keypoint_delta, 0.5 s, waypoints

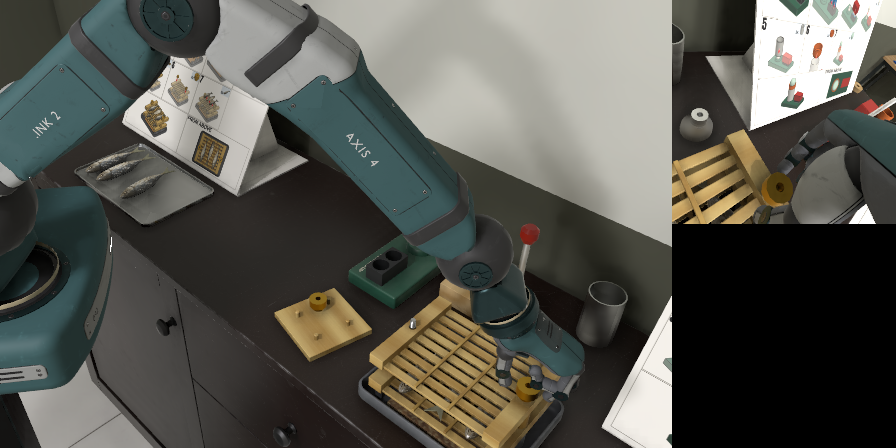R 235 634 529, -8 98 16, 94 13 -31, 23, tips 15 21 124, 15 73 125, 6 44 74. Base. Camera 1597, 0 60 80, 100 -1 0

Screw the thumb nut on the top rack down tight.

R504501542487498399499499440t500500500i500500500m500500500 B500500500
